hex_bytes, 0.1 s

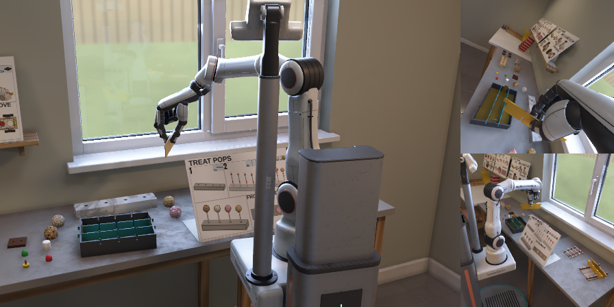R -206 486 1692, -9 100 1, -99 -9 6, 0, tips 21 57 176, 33 76 178, 9 76 177, -15 61 79, -31 59 72. Base. Camera 832, 0 30 95, 100 -2 0

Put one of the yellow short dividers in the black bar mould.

8B38EB85C7FE80778EFFF800800800800800800800800800800800800800800800800800800
